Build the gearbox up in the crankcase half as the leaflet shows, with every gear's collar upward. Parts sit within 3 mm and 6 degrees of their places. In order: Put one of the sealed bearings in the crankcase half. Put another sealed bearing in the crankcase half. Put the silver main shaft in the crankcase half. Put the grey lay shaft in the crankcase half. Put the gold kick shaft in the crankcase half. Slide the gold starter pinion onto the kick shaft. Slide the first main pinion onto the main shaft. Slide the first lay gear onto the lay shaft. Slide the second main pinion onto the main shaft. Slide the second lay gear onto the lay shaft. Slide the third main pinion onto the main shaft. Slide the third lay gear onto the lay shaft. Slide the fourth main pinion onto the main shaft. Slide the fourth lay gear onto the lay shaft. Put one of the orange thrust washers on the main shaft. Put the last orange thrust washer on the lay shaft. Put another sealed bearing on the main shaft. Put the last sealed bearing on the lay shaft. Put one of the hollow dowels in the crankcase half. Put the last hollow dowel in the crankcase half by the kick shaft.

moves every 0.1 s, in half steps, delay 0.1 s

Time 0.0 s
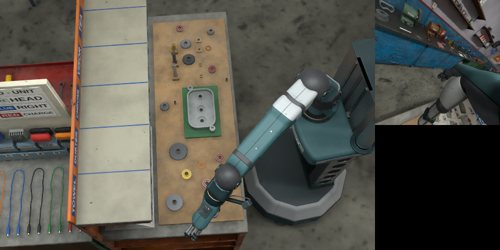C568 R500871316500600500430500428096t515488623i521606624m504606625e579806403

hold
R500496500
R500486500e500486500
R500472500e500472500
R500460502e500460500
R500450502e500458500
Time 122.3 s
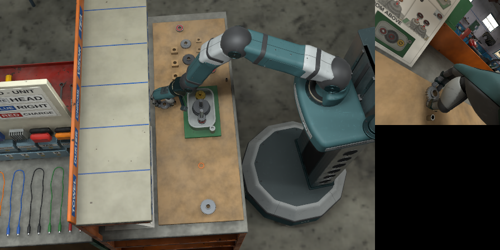C568 R459947453500600500402500518031t515521625i524566626m507567626e527816445

hold
hold
R504486498
R510472496500498500500
R528456487
R549446479500496500500
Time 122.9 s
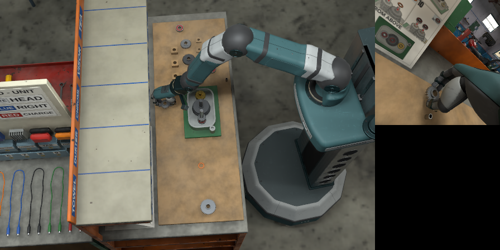C568 R460943453500600500401500517031t515521625i524566626m507567626e528813445

R565434470500496500500
R573426466500496498500
R577422464500494498500
R579424462500494498500
R581432462500494498500
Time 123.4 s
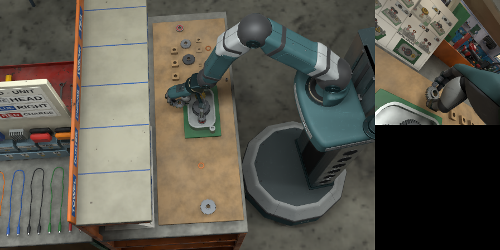C568 R477925445500600500401500513031t515521625i524566626m507567626e538793441

R581444462500494498500
R575464464500494498500
R565484468500494498500
R545502477
R526510485500498500500
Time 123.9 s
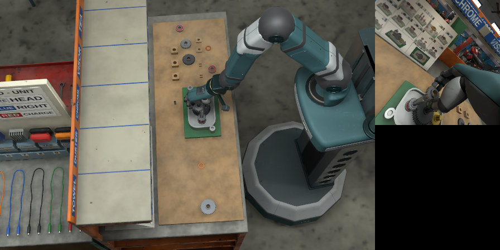C568 R496915436500600500400500508031t515521625i524566626m507567626e552779436

hold
hold
R500500498500500498500
hold
hold
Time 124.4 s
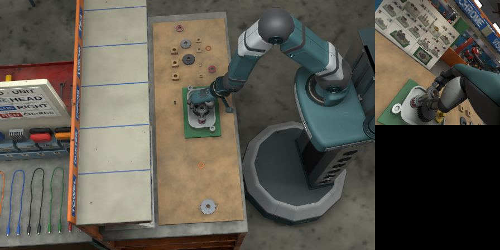C568 R498917435500600500400500507031t515521625i524566626m507567626e552779435

hold
hold
R498504500
R498510500
R498512500
R498512500
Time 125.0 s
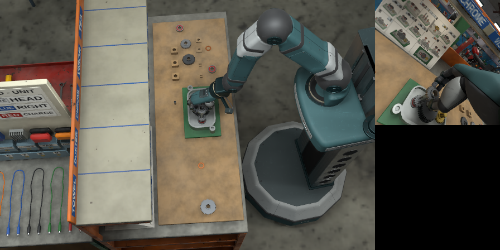C568 R498918435501600500400501507031t515521625i524566626m507567626e551780435

R500512500t502510498m500495498
R502510500
R500506500
hold
hold
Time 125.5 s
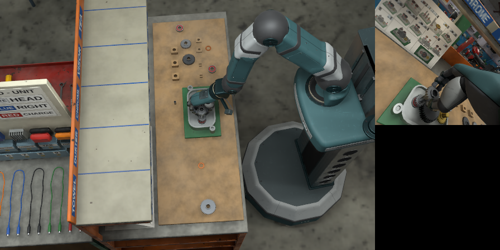C568 R497920435501600500400501507031t516521624i524566626m507567625e548782435

hold
R500514500
R500530500
R500548500
R500554500
R502552500
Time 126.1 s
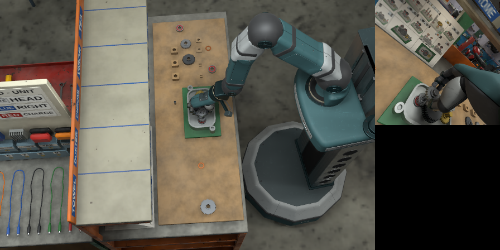C568 R497926435501600500400501507031t516521624i524566626m507567625e544787435

R502540500t500507499i499496499m500497499
R500522500t500502500i500499500m500499500
Rt500499500i500501500m500501500
Rt500497500i500503500m500503500
Rt500495500i500505500m500505500
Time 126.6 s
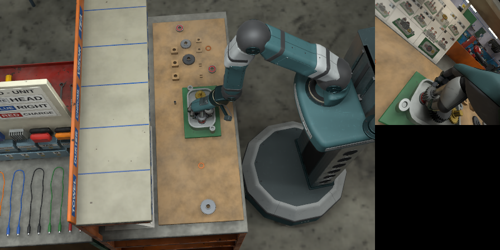C568 R497934435501600500400501507033t516520625i525567626m507567626e537794436

Rt500493500i500511500m500510500
Rt500497500i500509500m500508500
Rt500501500i499505500
Rt500502500
hold
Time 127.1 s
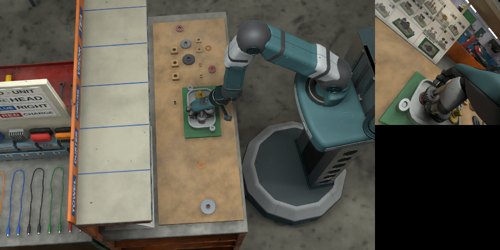C568 R498934435501600500400501507048t516515625i524578626m507578626e537794436

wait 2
R500478500
R500454500t500495500i500505500m500505500
R500424500t500488500i500512500m500512500
R502410496500498500500
R503426476500494500500
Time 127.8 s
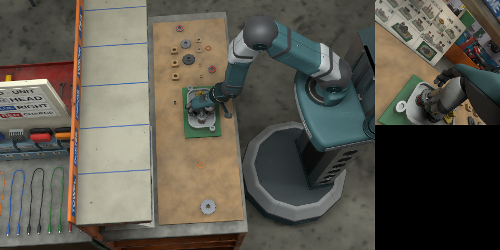C568 R497926435500600500400500507056t515511625i524582626m507582626e544787435

R505458452500488500500
R504494422500480500500
R505518400500474500500
R507532388500470500500
R509536386500470500500
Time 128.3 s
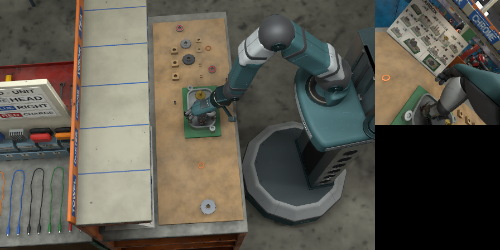C568 R498917421500600500400500494071t515504625i524589626m507589626e551780428

R511538384500472500500
R511540384498472500500
R511540384498472500500
R511538384498472500500
R511538384498474500500
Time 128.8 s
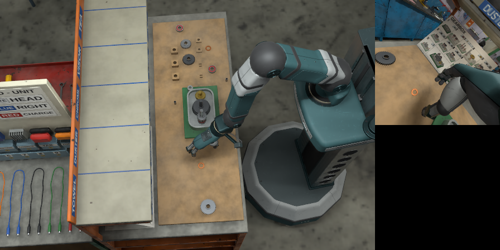C568 R500927393500600501405500468071t516504625i524589626m507589626e545788411

R511538384498474500500
R511538384498476500500
R511538384498476500500
R511538386498478500500
R511536394498480500500
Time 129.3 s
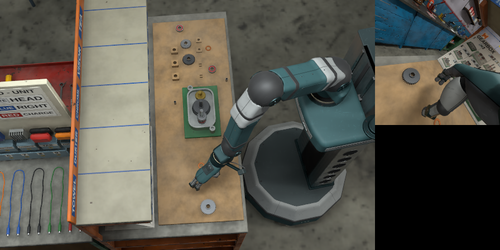C568 R502936364500600501414500448071t516504625i524589626m507589626e544798394

R510532418498486500500
R507524448500490500500
R503514474
hold
hold
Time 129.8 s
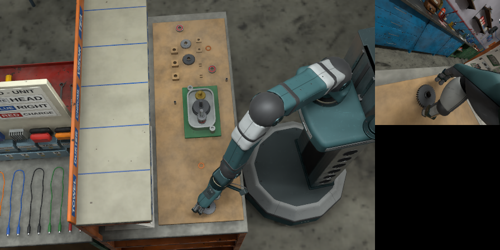C568 R503944347500600501421501438071t516504625i524589626m507589626e545807384

hold
hold
R500514500
R500528498
R500536498
R500532500
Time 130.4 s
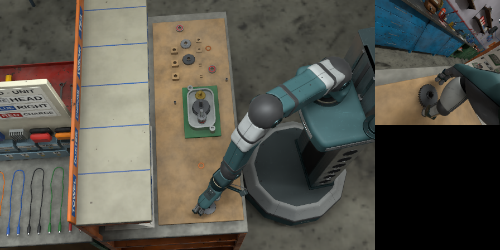C568 R504946346500600500421501438071t516504625i524589626m507589626e545809383

R500524502
R500514500
R500508500
R500506500500500500500m499501500
Ri500501499
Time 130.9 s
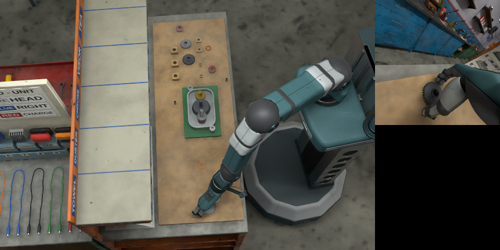C568 R503951346500600500421500438071t516504625i524589626m507589625e543814382

Rt500505499i500497499m499494500
Rt500511500i500490500m500488501
Rt500512500i500487500m500488500
R502504504t500507500i500493500m500492500
Ri500501500m500501500
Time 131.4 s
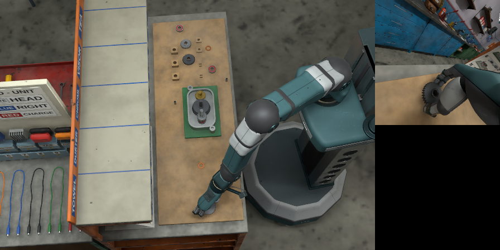C568 R503951346500600500421500438055t516511624i524580626m506580625e543814382

R502504502t500507500i500501500m500501500
Rt500509500i500498500m500499500
R500502500
Rt500511499i500493499m500494499
R500498500
R500492500m500494499
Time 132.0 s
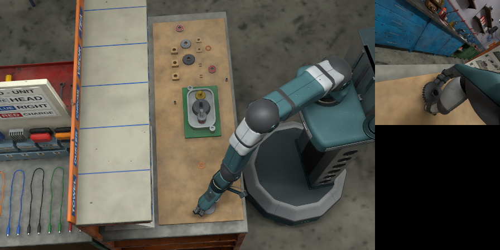C568 R503951346500600500421500438053t515513625i524580625m506581625e543814382

R500486500
R500480500
R500480500
R500480500
hold
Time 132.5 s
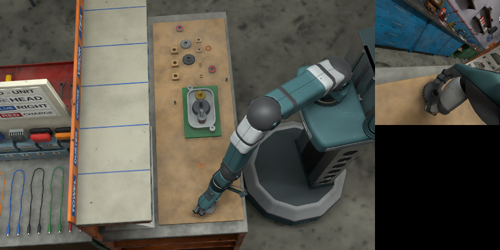C568 R503948346500600500421500438052t515513625i524580625m506580625e544811383

hold
R500498500
hold
R500496502
R500488506
R498478512500502500500
R497472532500506500500
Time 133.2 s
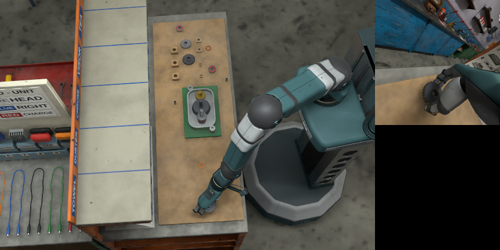C568 R503945347500600500421500439052t515513625i524580625m506580625e545809383

R495472556500510500500
R494468580500516500500
R492464596500520500500t502511499i499494500
R493460604500522500500
R491460606500522500500
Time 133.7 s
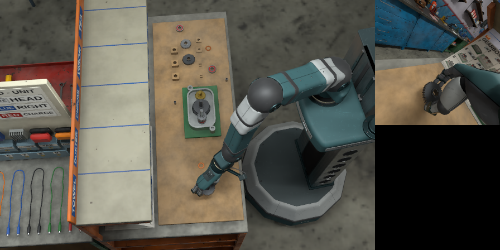C568 R502937364500600500414500449052t516513625i524580625m506580625e544800392

R491460608502522500500
R489462610502524500500
R489460610502526500500
R491460610500526500500
R491460610502526500500
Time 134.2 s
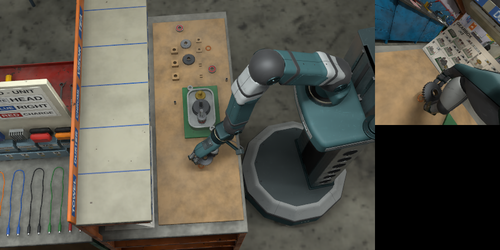C568 R501927391500600500405500468052t516513625i524580626m506580625e545789409

R491462610502526500500
R489462610502528500500
R489464612500528500500t499511498
R491472614502530498500
R491480616502530500500
